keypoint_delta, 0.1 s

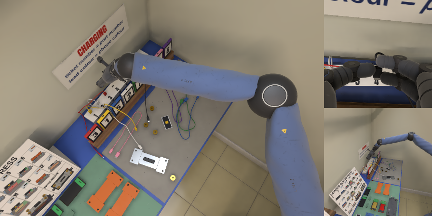R -255 892 507, -45 82 36, 59 -3 81, 4, tips 0 -16 159, 15 6 161, -15 15 161. Base. Camera 1880, 1 94 35, 100 -1 0

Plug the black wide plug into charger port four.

R493538507497494509491495501t500507496i500494496m500494497 B500500500
